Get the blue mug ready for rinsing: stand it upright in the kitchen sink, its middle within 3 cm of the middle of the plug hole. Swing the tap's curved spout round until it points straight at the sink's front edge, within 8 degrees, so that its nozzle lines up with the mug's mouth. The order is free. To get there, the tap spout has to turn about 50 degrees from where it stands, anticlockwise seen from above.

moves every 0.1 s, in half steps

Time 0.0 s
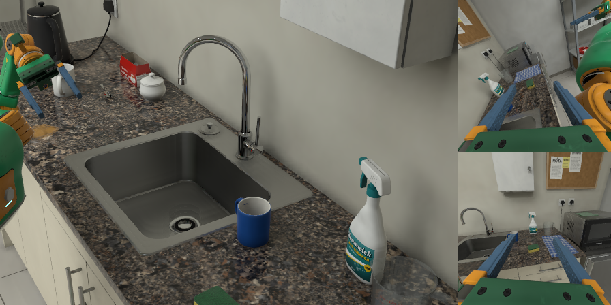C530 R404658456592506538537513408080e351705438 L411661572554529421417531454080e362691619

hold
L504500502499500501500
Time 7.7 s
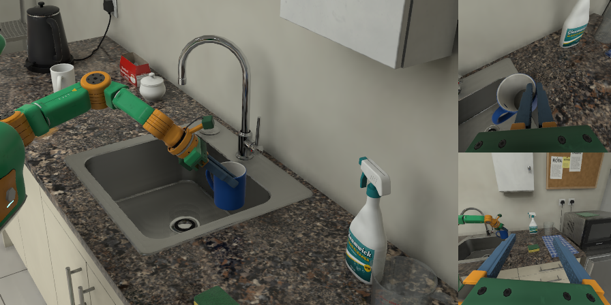C530 R404658456592506538537513408080e351705438 L507711578574567508510500400008e425666606

L457502593501460501500
L459500591503462503500e476500524
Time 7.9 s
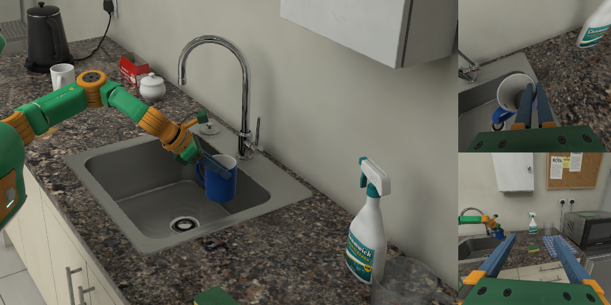C530 R404658456592506538537513408080e351705438 L504711586572567515521500402008e422667610

L457500593504462502500e475498523
L455502593504462502500
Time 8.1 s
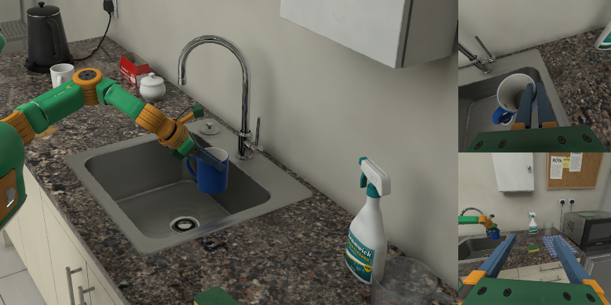C530 R404658456592506538537513408080e351705438 L500711595569568525533501406008e419667612

L455502593503460503500
L455502593503460503500
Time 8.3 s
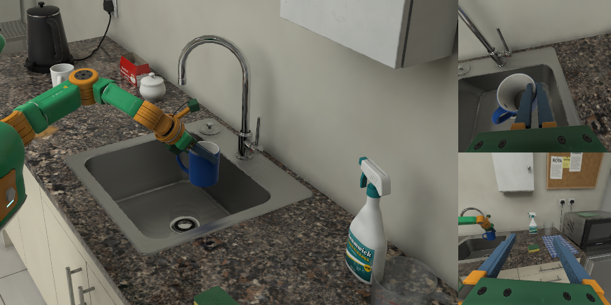C530 R404658456592506538537513408080e351705438 L495712605564568535546501411008e416668615

L456504591503462503500
L455518590503462503500
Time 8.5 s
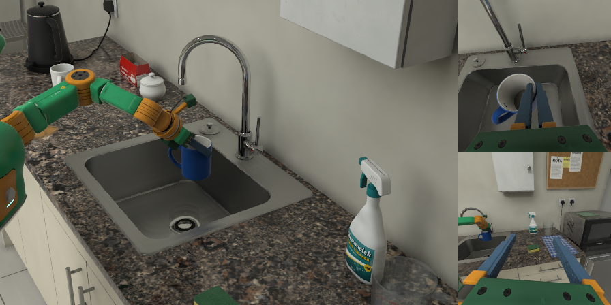C530 R404658456592506538537513408080e351705438 L490713617557569545560502420008e413669617

L455534587504462502500
L460556575504468502500
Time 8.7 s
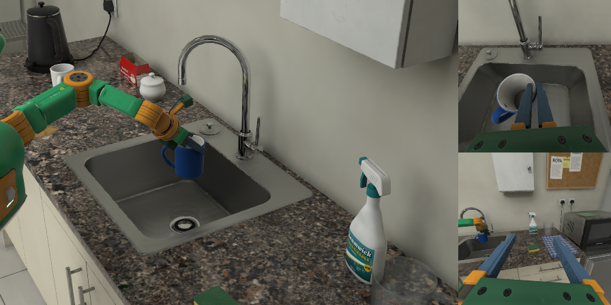C530 R404658456592506538537513408080e351705438 L486718626550569552570503429008e412671618

L466576558501476501500
L476590536501484501500
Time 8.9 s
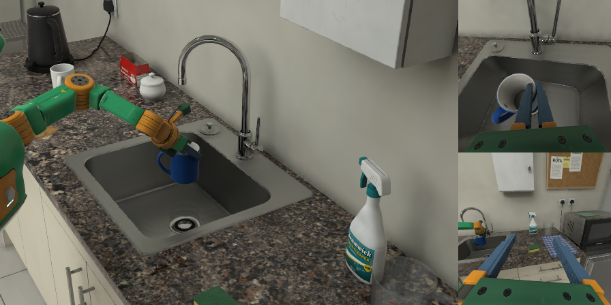C530 R404658456592507538537513408080e351705438 L484727632546569556576502435008e411673619

L482596519501492501500
L490600507501496501500
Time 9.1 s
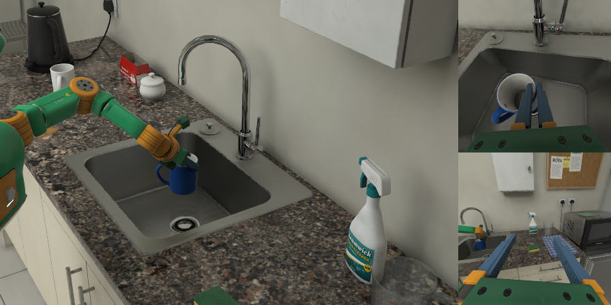C530 R404658456592507538537513408080e351705438 L483738633545569557577503436008e413675618

L493600501
L493594498501500501500
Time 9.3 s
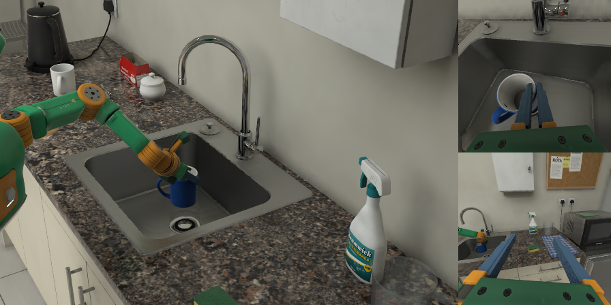C530 R404658456592507538537513408080e351705438 L483749633544569558578503437008e416678615

L493588498
L493570498
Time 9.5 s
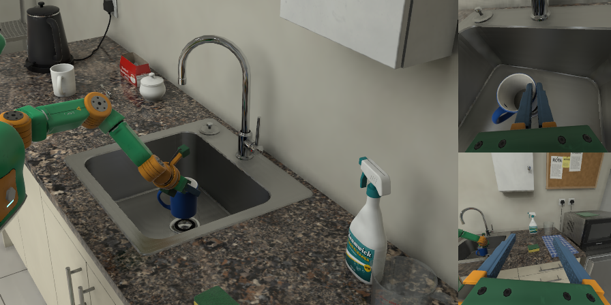C530 R404658456592507538537513408080e351705438 L483756633544569558578503437008e420682612

L494552497
L494538497
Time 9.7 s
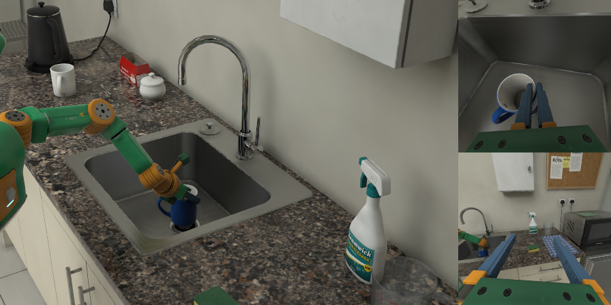C530 R404658456592507538537513408080e351705438 L483764633544569558578503437008e422686609

L493526498
L494514497
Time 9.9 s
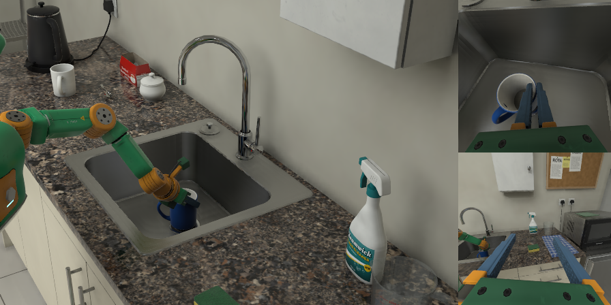C530 R404658456592507538537513408080e351705438 L483766633544569558578503437008e422688608

hold
hold
hold
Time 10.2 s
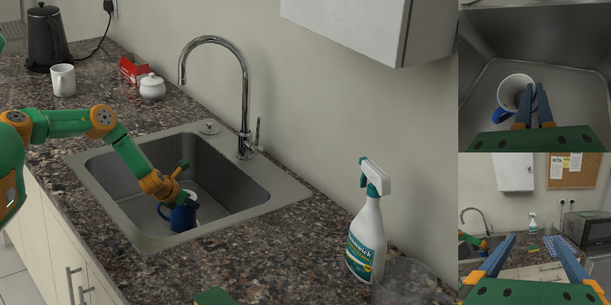C530 R404658456592507538537513408080e351705438 L483767633544569557578503437008e423688607

L502502496
L506506492
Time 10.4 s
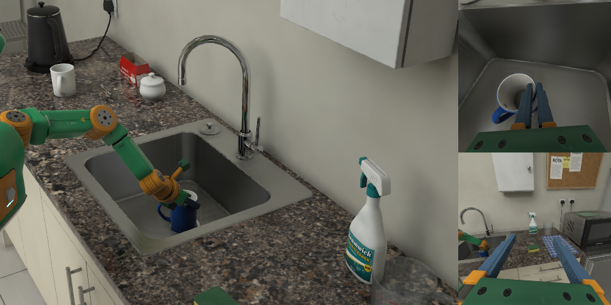C530 R404658456592506538537513408080e351705438 L483767633543569558578504437008e423688607

L505504493
hold
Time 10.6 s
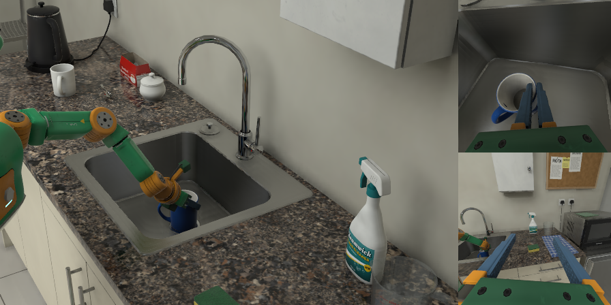C530 R404658456592506538537513408080e351705438 L483767632543569558578504437008e424689606

hold
hold
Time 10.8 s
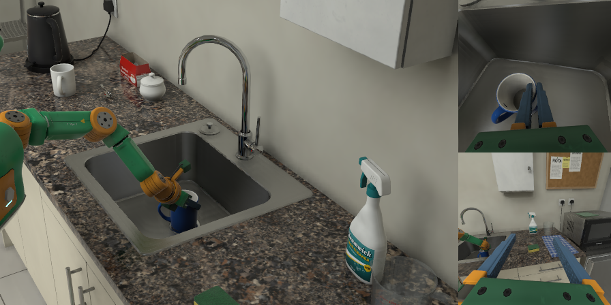C530 R404658456592506538537513408080e351706438 L483767632543569558578504437008e424689606

L501506499499502499536
hold
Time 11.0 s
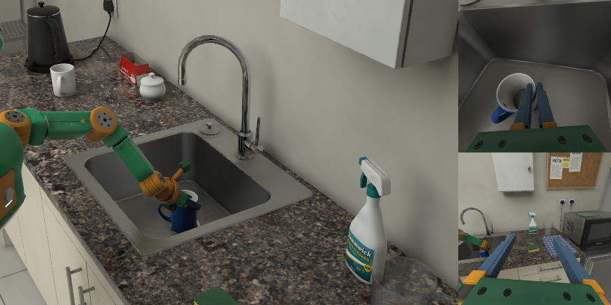C530 R404658456592506538537513408080e351706438 L483767632544569558577504437020e424689606

hold
hold
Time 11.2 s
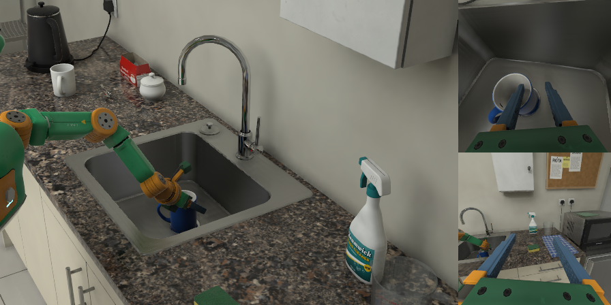C530 R404658456592506538537513408080e350706438 L484768632544569558577504437044e424690606

hold
L497498500
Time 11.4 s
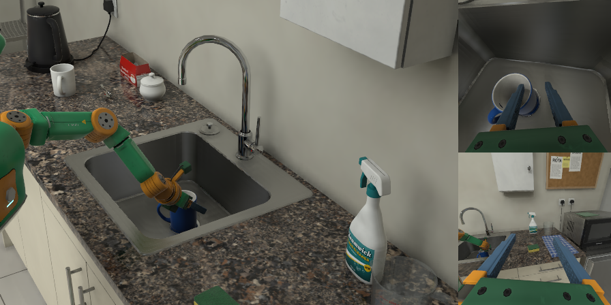C530 R404658456592507538537513408080e350705438 L484768632544569558577504436044e424690606

hold
hold
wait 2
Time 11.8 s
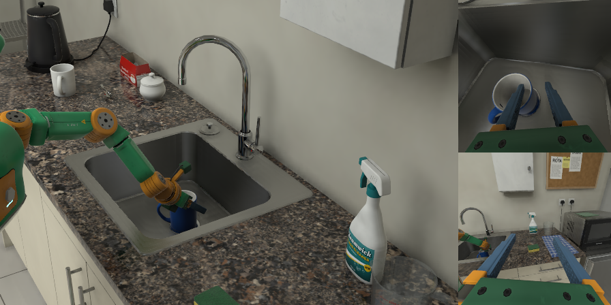C530 R404658456592506538537513408080e351705438 L484768632544569558577504437044e424690606

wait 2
L500500500
hold
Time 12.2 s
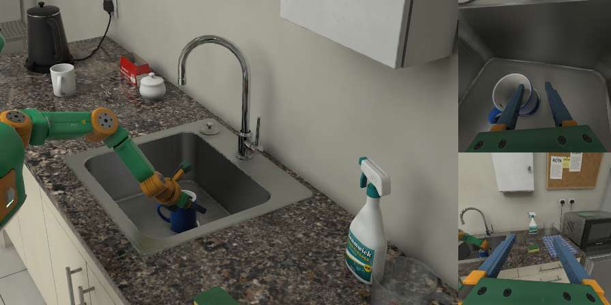C530 R404658456592506538537513408080e351705438 L484768632544569558577504437044e424690606

hold
hold
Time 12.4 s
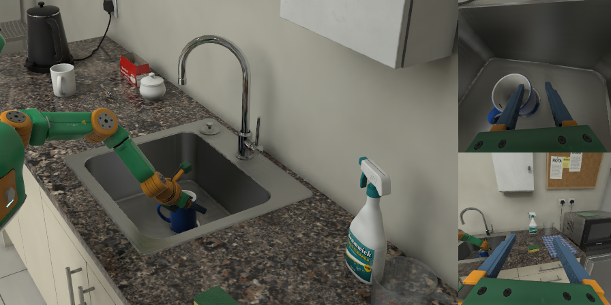C530 R404658456592506538537513408080e351705438 L484768632544569558577504437044e424690605

L496478498
L493454495
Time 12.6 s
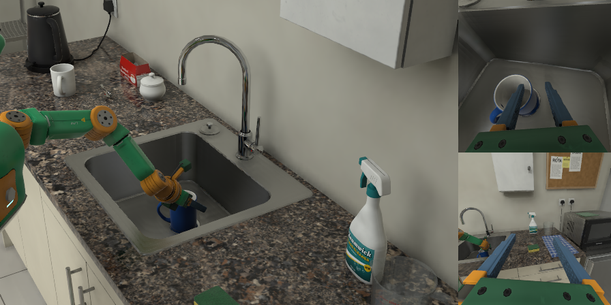C530 R404658456592506538537513408080e351705438 L484765632544569557577504436044e423689606

L489430497
L486414502500500500503
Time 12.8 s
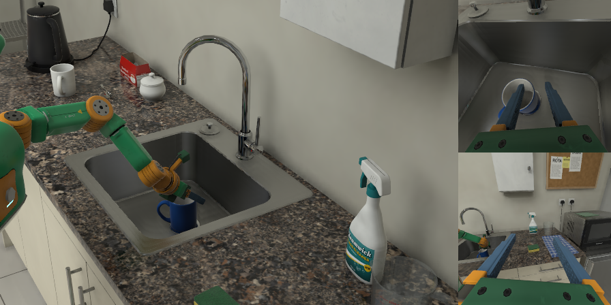C530 R404658456592506538537513408080e351706438 L483757631545569557577503436045e421684610

L481406520
L474404537501500499504
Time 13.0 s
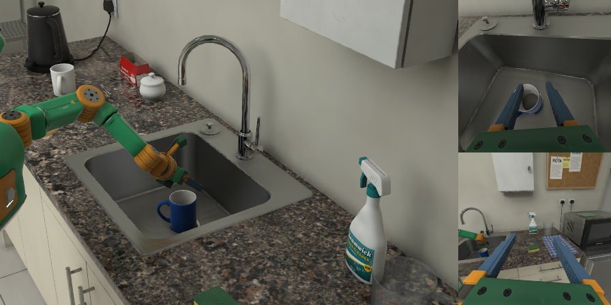C530 R404658456592506538537513408080e351706438 L481747634545569557577503436051e415680616

L471406551503500497500
L469406558502500496503
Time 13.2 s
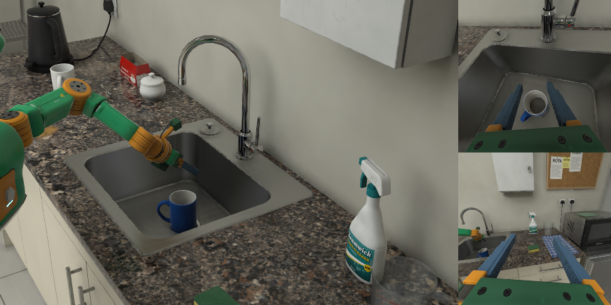C530 R404658456592506538537513408080e351706438 L478739638546568557576503435051e407677621

L467408559502502496500
L466408558504502496504
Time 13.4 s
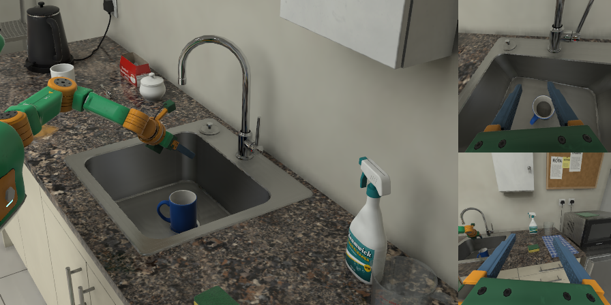C530 R404658456592506538537513408080e351706438 L474727645548567556575501434058e399677624

L469408558
L469408558504500496503
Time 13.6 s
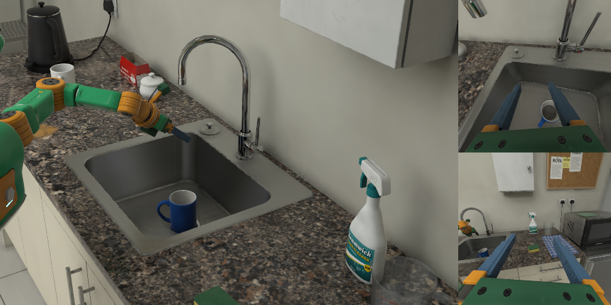C530 R404658456592506538537513408080e351706438 L472719650549566557575501434058e392678625

L469408558503502494500
L469406561503502494503e474510502
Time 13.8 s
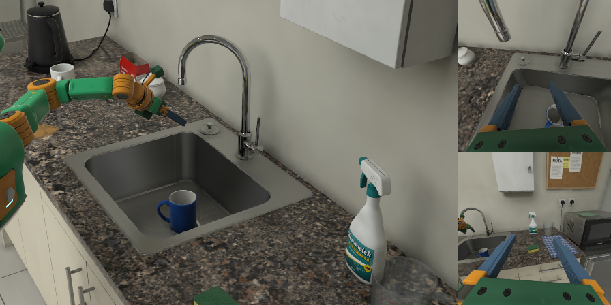C530 R404658456592506538537513408080e351706438 L468707658551565557574500433064e388679626

L474410561e494506500
L484418563503500497500
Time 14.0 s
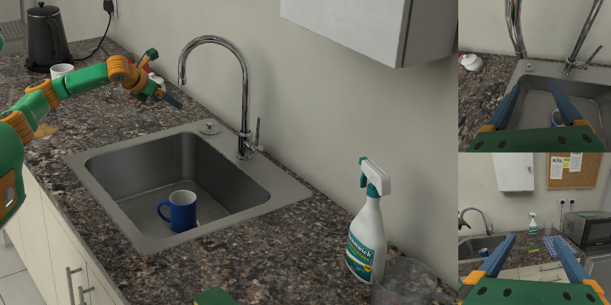C530 R404658456592506538537513408080e351705438 L465700663552564557574500433064e387680626

L504434567
L521452568503500497500
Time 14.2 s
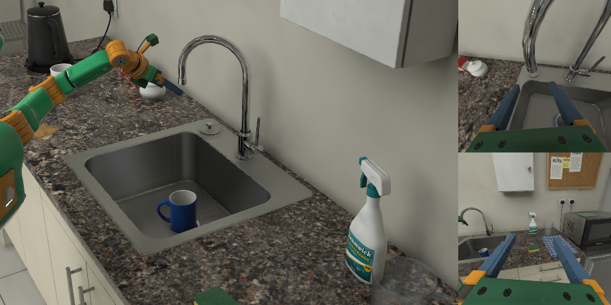C530 R404658456592506538537513408080e351706438 L465692670553564556574499432064e390678626

L535470563
L540482556506500497505
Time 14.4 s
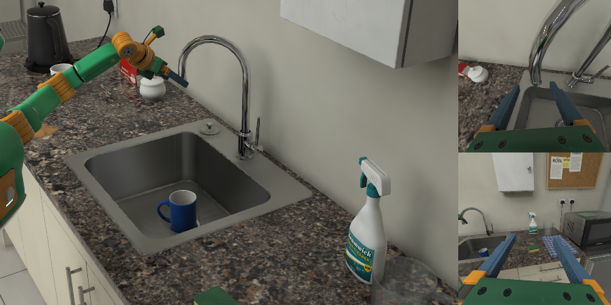C530 R404658456592506538537513408080e351706438 L470689678553564556573499432064e396675625

L538490544
L527494532
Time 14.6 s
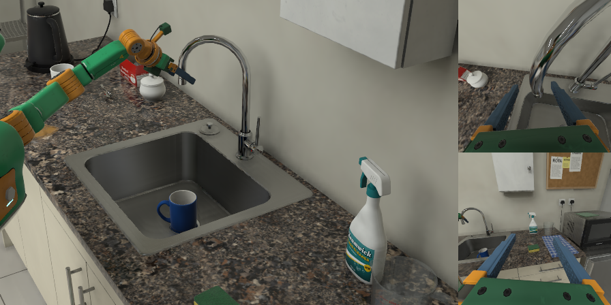C530 R404658456592506538537513408080e351706438 L474688683553563557573500432069e402672623

L513494518503498497497
hold
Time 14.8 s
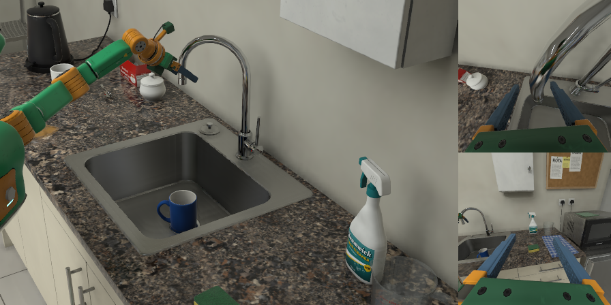C530 R404658456592506538537513408080e351705438 L475688684553562557573500432066e406670621

L499496501
L497498500500500500460
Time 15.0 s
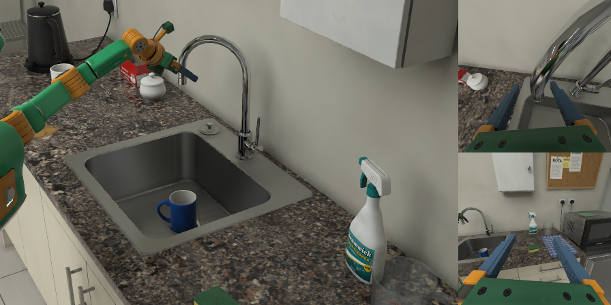C530 R404658456592506538537513408080e351705438 L475688684553562558574500432056e406670621

L499498499500500500460
L499498499500500500475
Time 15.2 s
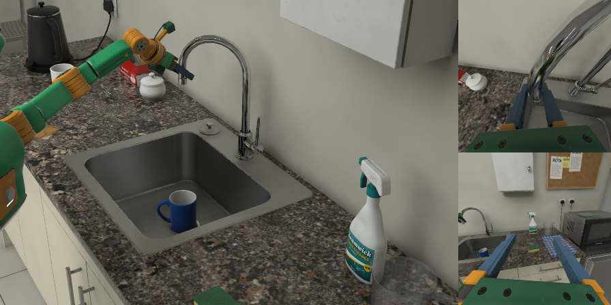C530 R404658456592507538537513408080e350705438 L476688684553562557573500432026e406670621

hold
L493498501
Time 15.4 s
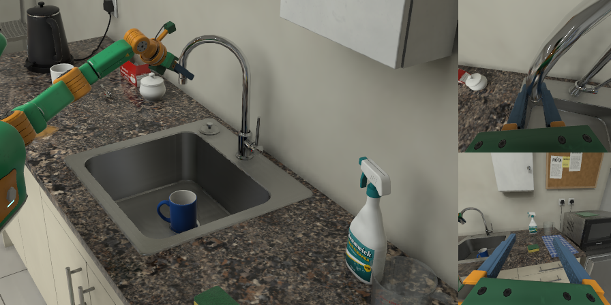C530 R405658456592507538537513408080e350705438 L477688684553562557573500432023e406670621

hold
hold
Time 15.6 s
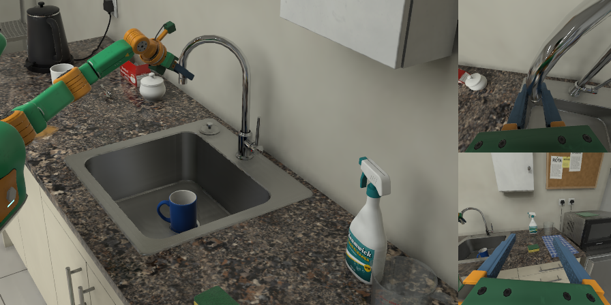C530 R404658456592507538537513408080e350705438 L477688684554562557573499432023e406670621

L490498501503500500496
hold
